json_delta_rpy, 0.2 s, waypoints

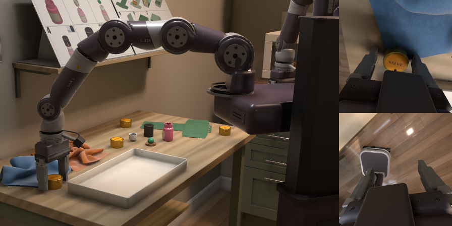R 448 -237 166, 0 0 -100, 28 -96 0, 94. L 235 657 19, 0 0 -100, 67 -74 0, 76. Base. Camera -1074 791 560, 91 -34 -25, -34 -94 3

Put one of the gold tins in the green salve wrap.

{"right": {"position": {"x": 0.2, "y": -0.2, "z": -0.1}}, "left": {"position": {"x": 0.0, "y": -0.1, "z": -0.1}, "grip": 0.27}}
